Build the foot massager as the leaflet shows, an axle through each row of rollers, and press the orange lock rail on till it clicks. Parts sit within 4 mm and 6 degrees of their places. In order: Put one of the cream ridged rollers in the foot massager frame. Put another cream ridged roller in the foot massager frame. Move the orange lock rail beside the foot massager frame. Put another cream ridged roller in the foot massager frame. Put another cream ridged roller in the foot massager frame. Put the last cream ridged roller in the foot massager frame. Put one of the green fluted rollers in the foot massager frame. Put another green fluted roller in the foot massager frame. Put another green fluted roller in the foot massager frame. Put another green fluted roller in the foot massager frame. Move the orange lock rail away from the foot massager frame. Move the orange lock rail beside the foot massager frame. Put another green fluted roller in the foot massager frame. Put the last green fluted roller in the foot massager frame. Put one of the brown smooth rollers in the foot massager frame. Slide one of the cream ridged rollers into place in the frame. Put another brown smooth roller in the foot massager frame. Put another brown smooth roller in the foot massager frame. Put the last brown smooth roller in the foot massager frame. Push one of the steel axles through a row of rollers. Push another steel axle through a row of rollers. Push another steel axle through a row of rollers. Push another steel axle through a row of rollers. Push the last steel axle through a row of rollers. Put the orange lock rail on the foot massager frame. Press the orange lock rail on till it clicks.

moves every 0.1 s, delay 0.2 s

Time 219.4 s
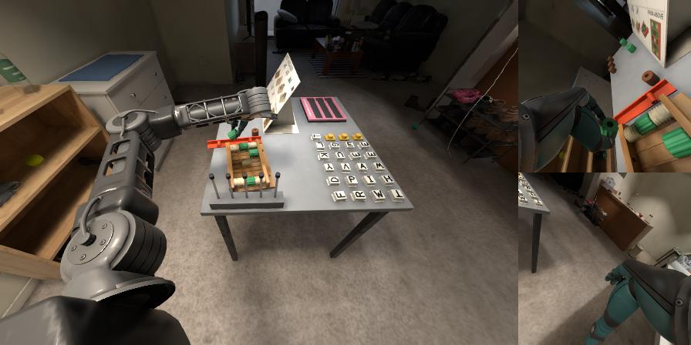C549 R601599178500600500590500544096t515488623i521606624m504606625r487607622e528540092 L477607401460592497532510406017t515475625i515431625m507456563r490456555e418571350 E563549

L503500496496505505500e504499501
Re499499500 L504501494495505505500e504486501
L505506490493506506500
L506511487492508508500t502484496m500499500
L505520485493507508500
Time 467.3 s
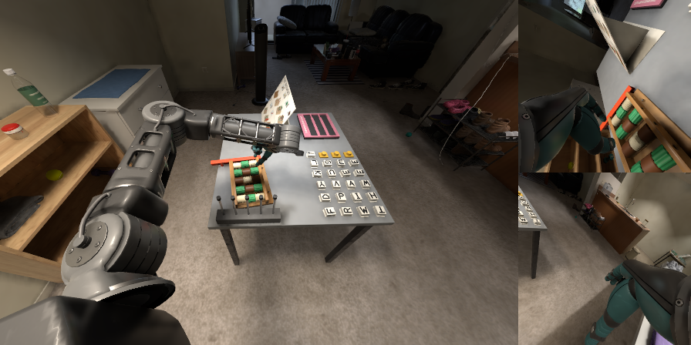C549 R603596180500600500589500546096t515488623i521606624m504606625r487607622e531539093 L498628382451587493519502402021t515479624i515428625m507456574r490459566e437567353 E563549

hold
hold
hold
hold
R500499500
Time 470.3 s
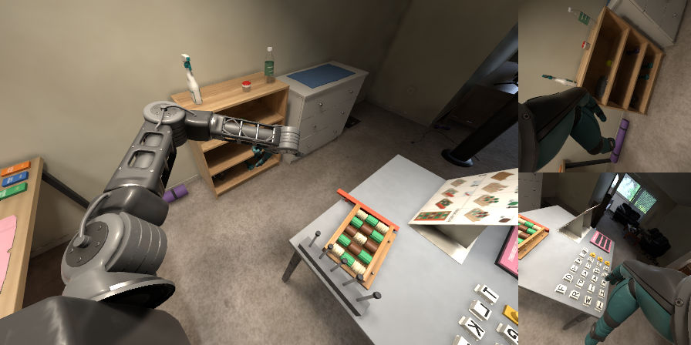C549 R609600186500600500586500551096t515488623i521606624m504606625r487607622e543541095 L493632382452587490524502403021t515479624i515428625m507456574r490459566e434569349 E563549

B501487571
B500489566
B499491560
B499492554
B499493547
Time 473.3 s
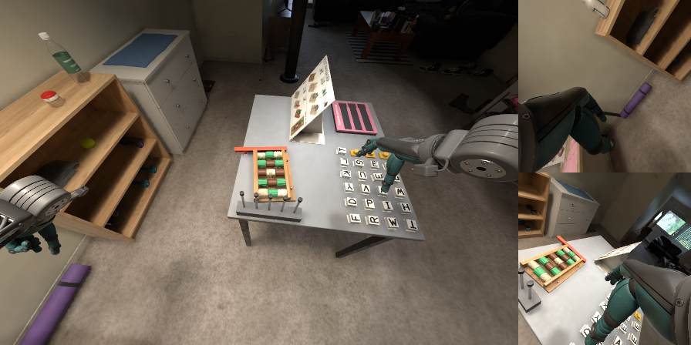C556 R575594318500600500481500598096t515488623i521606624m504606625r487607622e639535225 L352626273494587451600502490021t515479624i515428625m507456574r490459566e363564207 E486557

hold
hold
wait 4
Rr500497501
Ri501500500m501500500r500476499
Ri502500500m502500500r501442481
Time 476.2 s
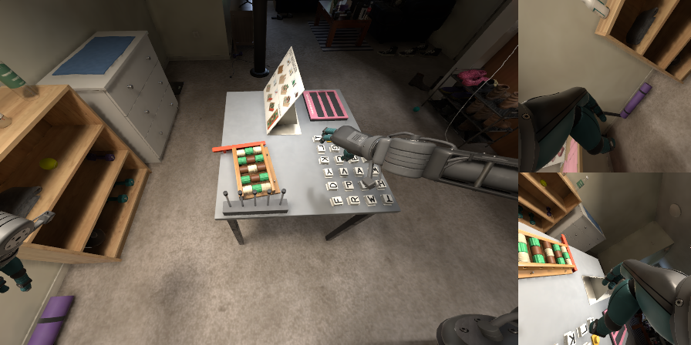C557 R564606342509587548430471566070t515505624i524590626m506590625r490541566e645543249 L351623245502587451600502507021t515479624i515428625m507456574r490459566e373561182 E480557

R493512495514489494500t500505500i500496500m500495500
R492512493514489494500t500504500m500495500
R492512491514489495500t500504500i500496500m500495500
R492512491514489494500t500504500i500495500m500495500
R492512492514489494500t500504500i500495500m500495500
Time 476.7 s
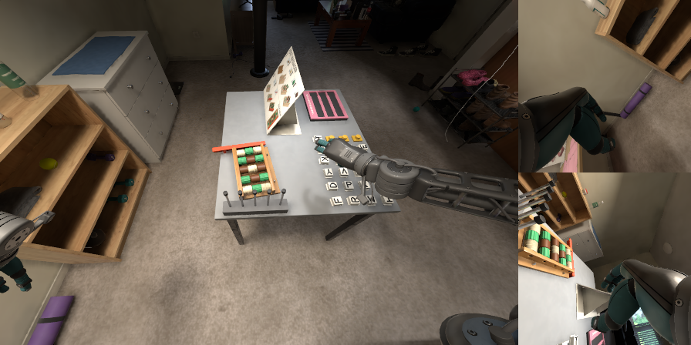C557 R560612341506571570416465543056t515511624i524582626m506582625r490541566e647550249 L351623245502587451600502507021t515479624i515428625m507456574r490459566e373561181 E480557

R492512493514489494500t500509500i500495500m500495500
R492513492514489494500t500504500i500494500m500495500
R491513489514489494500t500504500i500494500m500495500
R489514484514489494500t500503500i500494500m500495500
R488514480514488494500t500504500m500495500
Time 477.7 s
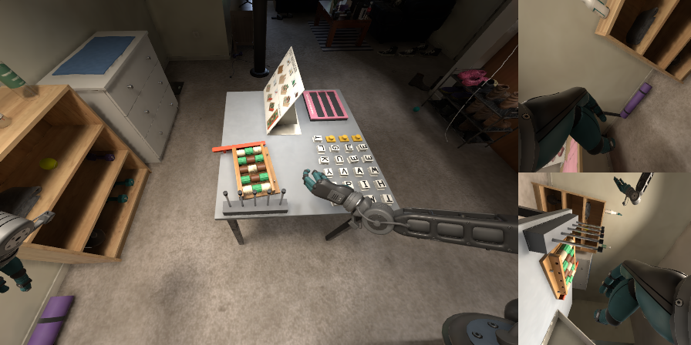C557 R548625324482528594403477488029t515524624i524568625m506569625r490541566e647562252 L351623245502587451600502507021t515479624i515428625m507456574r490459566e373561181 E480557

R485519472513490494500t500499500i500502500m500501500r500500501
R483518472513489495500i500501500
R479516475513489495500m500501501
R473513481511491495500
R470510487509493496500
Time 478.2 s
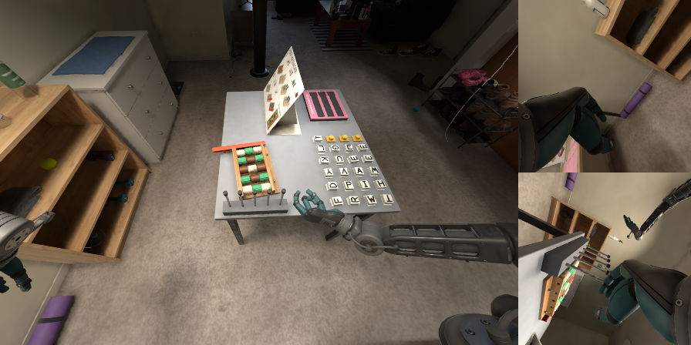C557 R540633311467510594406490468026t515526624i524568625m506568625r490540566e646569255 L351623245502587451600502507021t515479624i515428625m507456574r490459566e373561182 E480557

R473507493507495497500
R481505497504496498500
hold
R497500500
hold
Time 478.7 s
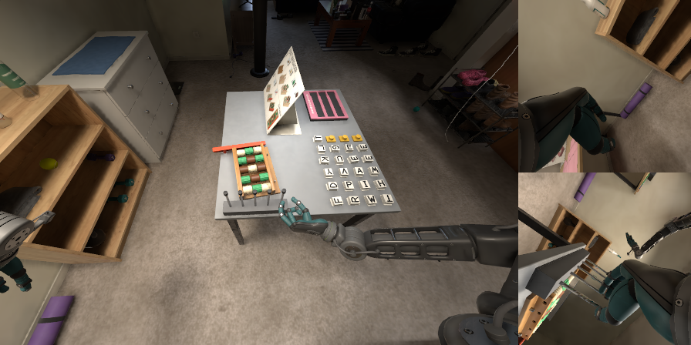C557 R527637306458500591409500458027t515526624i524568625m506568625r490541566e642581259 L351623245502587451600502507021t515479624i515428625m507456574r490459566e373561182 E480557

R500500500500500500500
R500500502
R498500506
R496499510
R495499512
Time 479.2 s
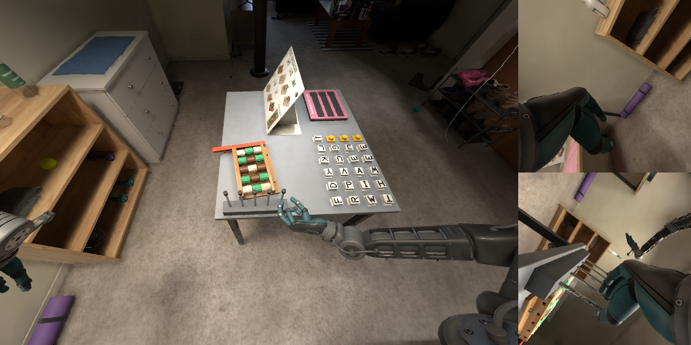C557 R527637306458500591409500458027t515526624i524568625m506568625r490541566e642581260 L351623245502587451600502507021t515479624i515428625m507456574r490459566e373561182 E480557

R495499512
R494499512
R495499510
R497499506
hold
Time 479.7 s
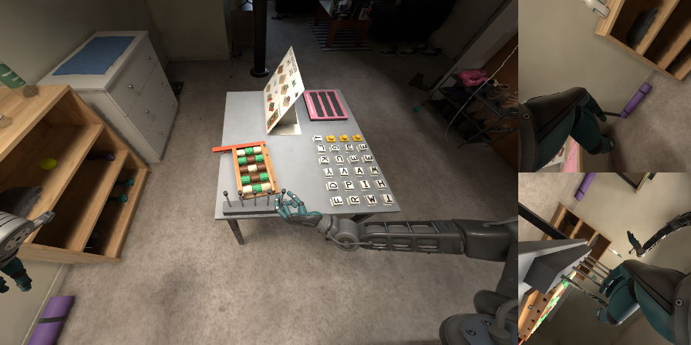C557 R524636312458500591409500458027t515526624i524568625m506568625r490541566e640584262 L351623245502587451600502507021t515479624i515428625m507456574r490459566e373561182 E480557

hold
Rt500501500i500498500m500497500
Rt500504500i500496500m500495500
Ri500496500m500495500
Ri500495500m500494499
Rt500503500i500495500m500494500
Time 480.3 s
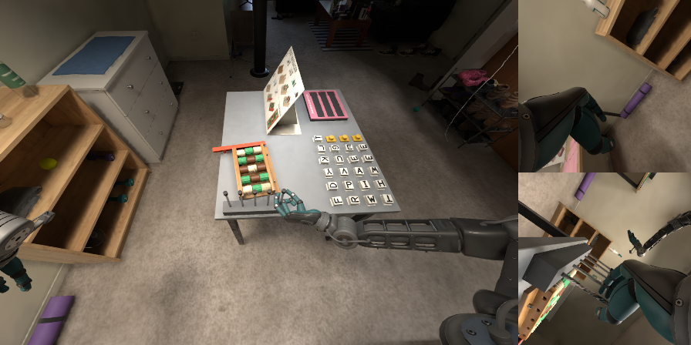C557 R524636313458500591409500458020t515529624i524564625m506564626r490541566e640584262 L351623245502587451600502507021t515479624i515428625m507456574r490459566e373561181 E480557

Ri500495500m500495500
Rt500503500i500495500m500495500
Rt500503500i500495500m500495500
Rt500503500i500495500m500495500
Rt500504500i500495500m500495500
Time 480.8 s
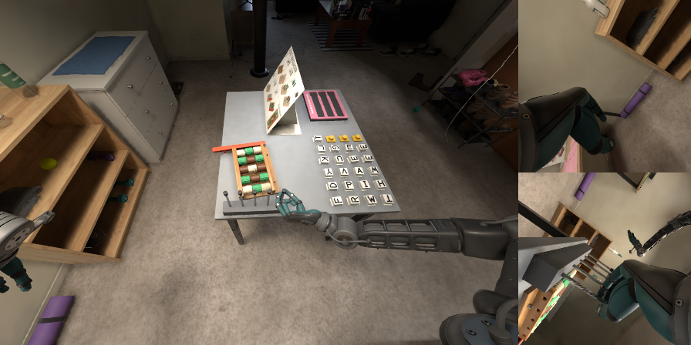C557 R524636313458500591409500458009t515533624i524557625m506556625r490541566e640584262 L351623245502587451600502507021t515479624i515428625m507456574r490459566e373561182 E480557

Ri500495500m500499500
Rt500505499i499497499m500497498r500500499
Rt501515495i498493497m499492496r500500497
Rt502523490i497489494m499488493
Rt503524490m499488493r500500497
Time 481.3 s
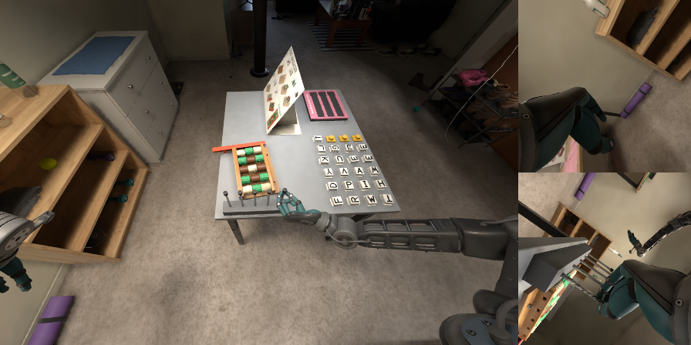C557 R524636313458500591409500458004t515534624i524554626m507553626r490541566e640584262 L351623245502587451600502507021t515479624i515428625m507456574r490459566e373561182 E480557

R500500500t503524490i497488495m499487493r500500497
Rt502519492
Ri497489496m497491496r500500497
Rt501518492i497488495m497491495r500500497
R500500499
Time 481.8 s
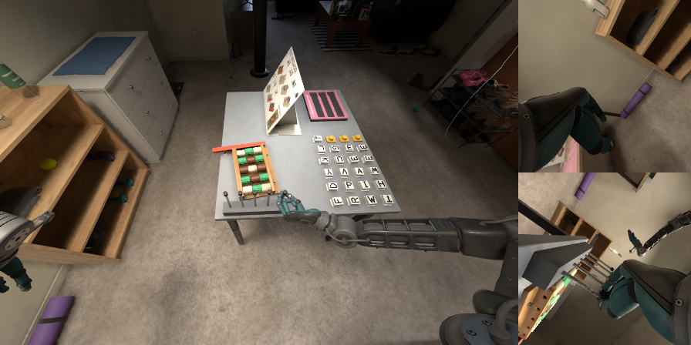C557 R523636314458500591409500458000t516541622i523551625m508549624r490541561e640584262 L351623245502587451600502507021t515479624i515428625m507456574r490459566e373561181 E480557

Rt502519492m499491495r500501497
hold
R501500498
Ri499488495m501493497r500501499
Rt501509497i500494498m501497499
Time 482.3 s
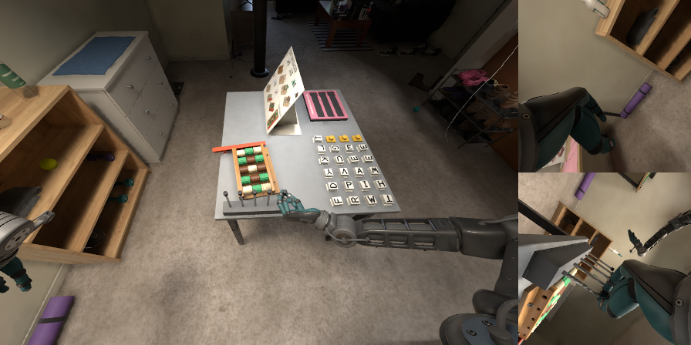C557 R523636315458500591409500458000t515542622i521550625m504547623r490542557e639585262 L351623245502587451600502507021t515479624i515428625m507456574r490459566e373561181 E480557

Rt500499500i499500500m500501500r500500501
Rt500498500i499502500m499502500r500499501
Rt500496500i499504500m499504500
Rt500496500i500504500m499504500
Ri499503500
Rt500499500m500502499
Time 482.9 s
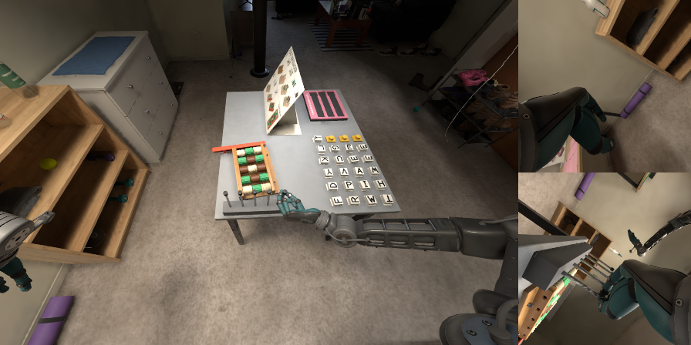C557 R523636314458500591409500458001t516537623i521554625m503551624r490541557e640584262 L351623245502587451600502507021t515479624i515428625m507456574r490459566e373561181 E480557

Rt500502500
R501500498t500499501i501505500m501508500r500499503
R502501496t500497501i502505500m502510501r500499506
R502501495t500496501i502505500m502509501
Rt500496501m502503501r500500505
Rr500500503
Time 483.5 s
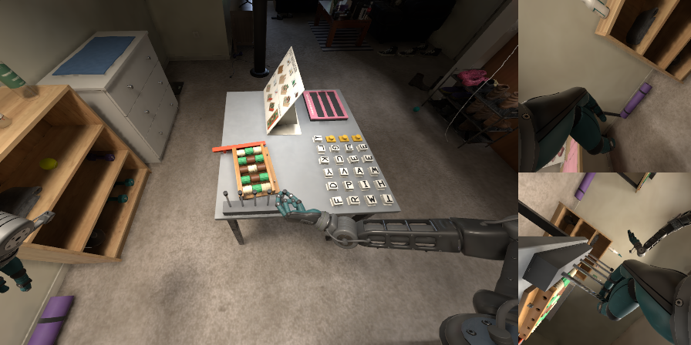C557 R524636313458500591409500458011t515535623i522560625m504561624r490540561e640584262 L351623245502587451600502507021t515479624i515428625m507456574r490459566e373561181 E480557

Ri501501501
Rr500500501
Ri501500500m501499500r500500501
R501500500
R502499499
hold
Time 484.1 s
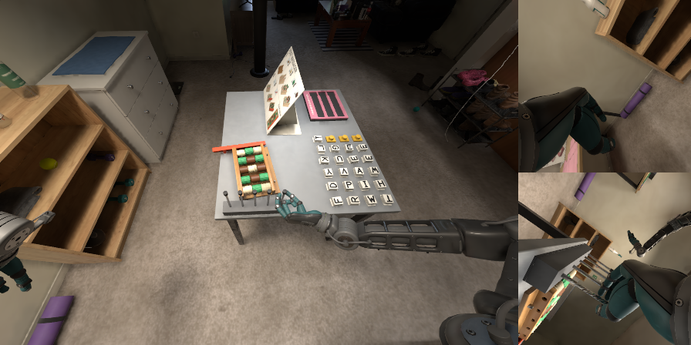C557 R524636313458500591409500458015t515532624i524562626m506562625r490540566e640584262 L351623245502587451600502507021t515479624i515428625m507456574r490459566e373561182 E480557

hold
hold
Rt500505500i500495500m500495500
hold
Ri500495500m500495500
Rt500504500i500495500m500495500
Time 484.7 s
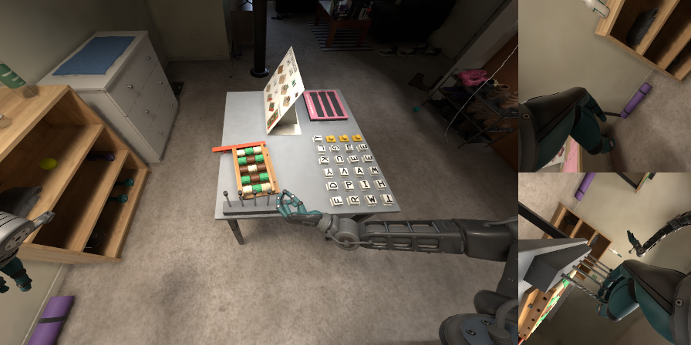C557 R525636312458500591409500458011t515534624i524560625m507559625r490540566e640583261 L351623245502587451600502507021t515479624i515428625m507456574r490459566e373561182 E480557

Rt500504500i499500500m499500500
Rt500502499i499499499m500499499
Rt500506498i499497499m499497498r500500498
Rt500507497i499494498m500494497r500500497
hold
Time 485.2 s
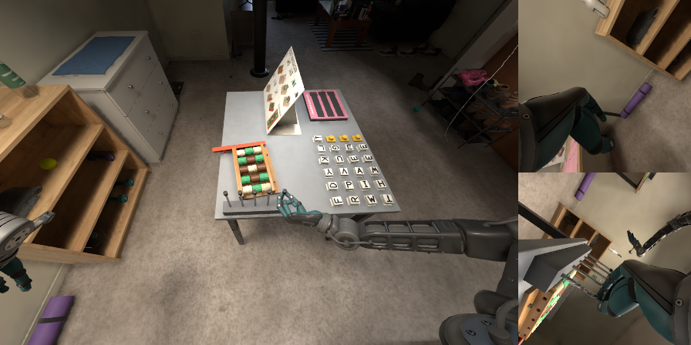C557 R525636312458500591409500458006t515537624i524558625m506557626r490540566e640583261 L351623245502587451600502507021t515479624i515428625m507456574r490459566e373561182 E480557

Rt501507498m500495498r500500497
Rr500500497
hold
Rr500500497
hold
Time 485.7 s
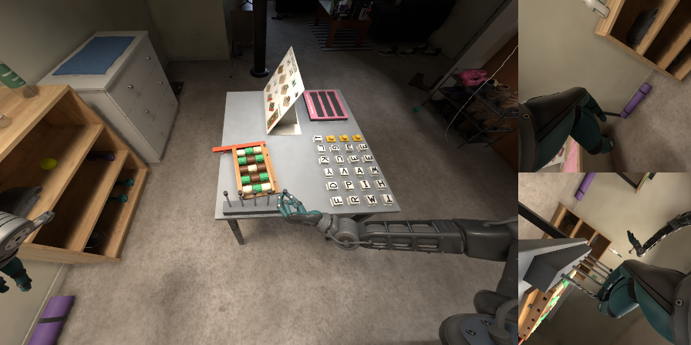C557 R524636312458500591409500458004t515537624i524556625m507556625r490540561e640583262 L351623245502587451600502507021t515479624i515428625m507456574r490459566e373561182 E480557

R500497500
R500493500r500501498
R500489501
R500489501
R499489500t500508498r500501499
R499490500
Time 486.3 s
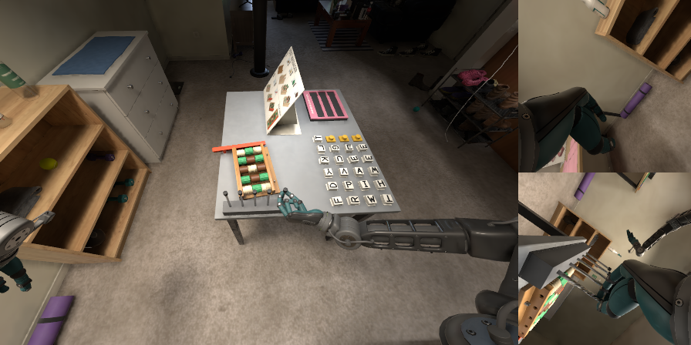C557 R525633313458500591409500458004t516537624i524556625m507556625r490541557e641582261 L351623245502587451600502507021t515479624i515428625m507456574r490459566e373561182 E480557

R499494500
Rt500508497i500496499r500501499
hold
hold
R500492500
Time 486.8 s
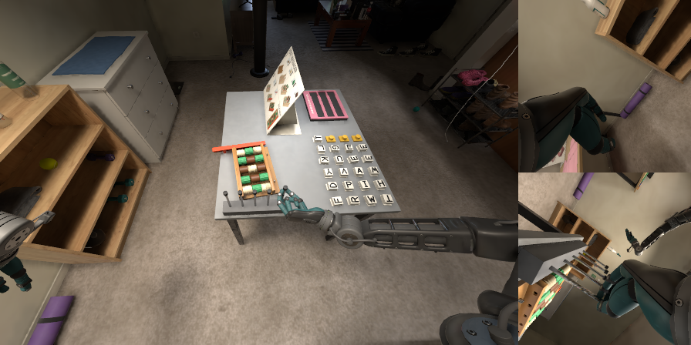C557 R524630312458500591409500458004t515537624i524556625m507556625r490543556e641580261 L351623245502587451600502507021t515479624i515428625m507456574r490459566e373561181 E480557

R500485501
R501482503499502501500
R501484506496503502500
R502489512493506504500
R502494518490509505500
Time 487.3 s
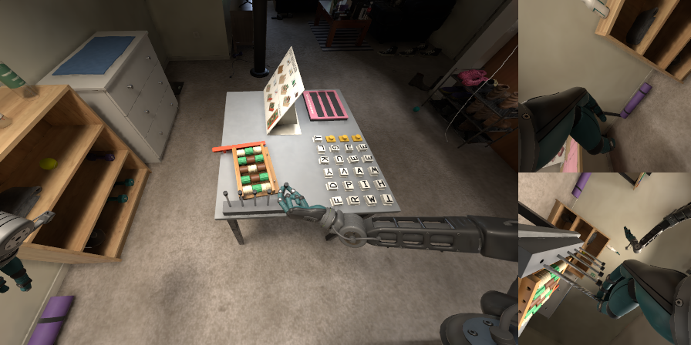C557 R524624314460502592408498460004t515537624i524556625m507556625r490543556e642577260 L351623245502587451600502507021t515479624i515428625m507456574r490459566e373561181 E480557

R503497521488511506500
R502497522487512507500
R503498522487512507500
R503498522487512507500
R503497522487512507500
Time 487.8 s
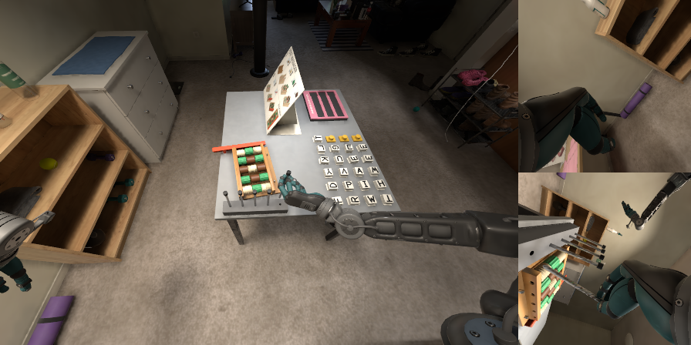C557 R526623323475516595404483477004t515537624i524556625m507556625r490543556e641578261 L351623245502587451600502507021t515479624i515428625m507456574r490459566e373561182 E480557

R502497521487511507500
R502497521487511507500
R503497522487512506500
R503497523487512506500
R502497522487511507500
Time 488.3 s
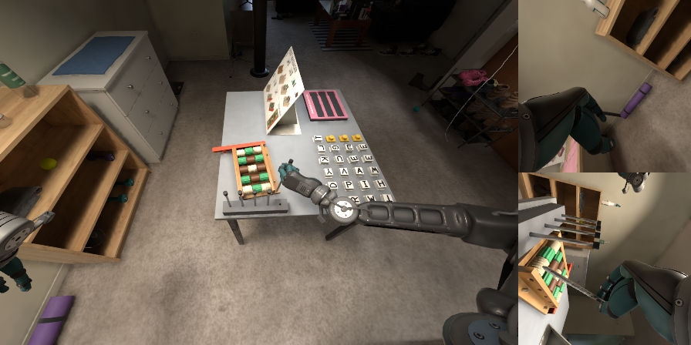C557 R528622335492538592405468505004t515537624i524555625m507556625r490543556e638582266 L351623245502587451600502507021t515479624i515428625m507456574r490459566e373561182 E480557

R503498522487511507500
R503498523487512507500
R503497524487512506500
R503498524487512506500
R504499525487512507500e489501513
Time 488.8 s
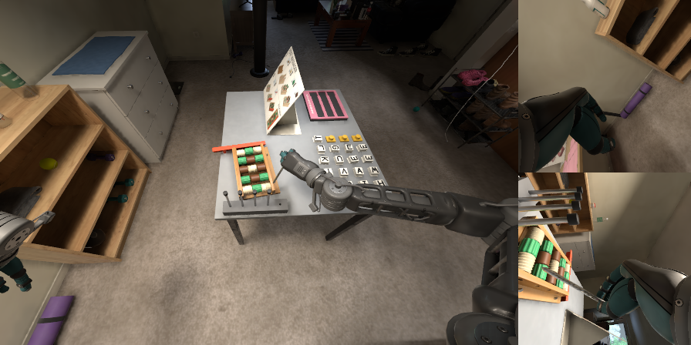C557 R530622347505558581413462532004t515537624i524555625m507556625r490543556e634584271 L351623245502587451600502507021t515479624i515428625m507456574r490459566e373561182 E480557

R504502525487511507500
R505505525487511507500
R507509525487511507500
R508512526487512507500
R508515528487511506500
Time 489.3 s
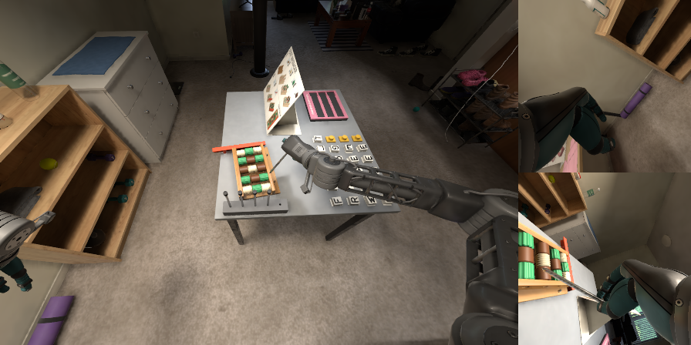C557 R531630361511575566426462556004t515537624i524555625m507556625r490543556e628591279 L349629249501587451600502506021t515479624i515428625m507456574r490459566e371567186 E480557

R508516527488511506500
R508516526488511506500
R508516526488511507500
R508517527488511507500
R508516526488511506500
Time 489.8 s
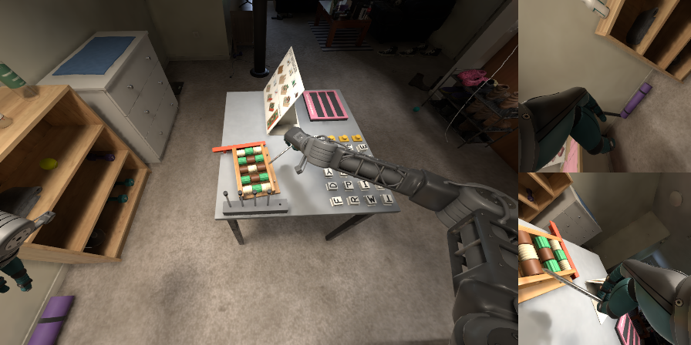C558 R536639375513590542445471578004t515537624i524555625m507556625r490543556e619595285 L349629249501587451600502506021t515479624i515428625m507456574r490459566e371567186 E480557

R507515526487511506500
R508515527487512506500
R509516528488512506500
R510516527488511507500t501509497m500497499e478501514
R510517526488511507500
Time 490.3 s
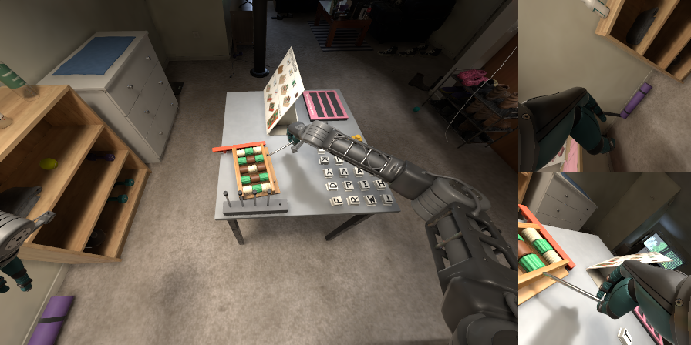C558 R540647386509597521463484591004t515537624i524555625m507556625r490543556e611598290 L349629249501587451600502506021t515479624i515428625m507456574r490459566e371567186 E480557

R508519524489510506500
R504522520491508504500t499505499m499495498
R500523512495505503500
R496522505498503501500t500503499i499499499
R495520500i499498499
